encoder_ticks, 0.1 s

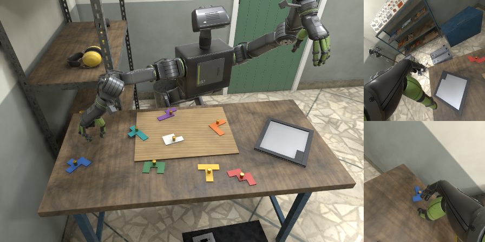R joints 123 79 -96 80 51 -115 78, 375 -649 1012, 0 1 -100, -10 -100 -1, 29, tips 15 25 124, 24 68 126, 6 69 125, -10 41 66, -22 39 59. L joints 129 15 -67 47 75 -108 30, 534 147 1263, 0 -1 -100, -100 0 0, 96, tips 15 12 123, 21 -106 124, 4 -106 125, -13 -107 122, -28 -104 102. Torso joints 279. Base. Camera 1163 -614 1687, -71 29 -64, 39 92 -1
3443,2952,957,2963,2625,741,2937,29,15,25,124,24,68,126,6,69,125,-10,41,66,-22,39,59,3511,2224,1290,2581,2899,817,2385,96,15,12,123,21,-106,124,4,-106,125,-13,-107,122,-28,-104,102,279,0,0,2048

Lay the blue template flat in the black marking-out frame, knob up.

3389,2932,947,2814,2586,764,3012,29,15,25,124,24,68,126,6,69,125,-10,41,66,-21,39,59,3511,2225,1291,2583,2899,817,2386,96,15,12,123,21,-106,124,4,-106,125,-13,-107,122,-28,-104,102,279,0,0,2048
